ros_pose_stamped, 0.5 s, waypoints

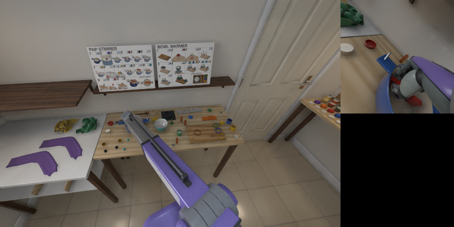R 863 138 60, 4 2 -100, 99 -10 4, 9, tips 15 35 122, 24 59 122, 6 60 123, -8 29 64, -17 31 56. Base. Camera 31 136 892, 66 -31 -69, -43 -90 0
pose: {position: {x: 0.8628, y: 0.1382, z: 0.0599}, orientation: {x: 0.741, y: 0.672, z: 0.022, w: 0.007}}
gripper: {position: 0.0092}
thumb: {thumb_x: 0.0149, thumb_y: 0.0352, thumb_z: 0.1217}
index: {index_x: 0.0239, index_y: 0.0593, index_z: 0.1221}
middle: {middle_x: 0.0060, middle_y: 0.0596, middle_z: 0.1229}
ring: {ring_x: -0.0075, ring_y: 0.0290, ring_z: 0.0641}
little: {little_x: -0.0167, little_y: 0.0314, little_z: 0.0563}
base: {forward: 0.0000, left: 0.0000, turn_left: 0.000}

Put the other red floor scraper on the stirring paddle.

pose: {position: {x: 0.8681, y: 0.1353, z: 0.0543}, orientation: {x: 0.780, y: 0.625, z: 0.033, w: 0.004}}
gripper: {position: 0.0000}
thumb: {thumb_x: 0.0167, thumb_y: 0.0470, thumb_z: 0.1177}
index: {index_x: 0.0223, index_y: 0.0536, index_z: 0.1203}
middle: {middle_x: 0.0057, middle_y: 0.0538, middle_z: 0.1207}
ring: {ring_x: -0.0079, ring_y: 0.0287, ring_z: 0.0636}
little: {little_x: -0.0162, little_y: 0.0310, little_z: 0.0575}
base: {forward: 0.0000, left: 0.0001, turn_left: 0.000}
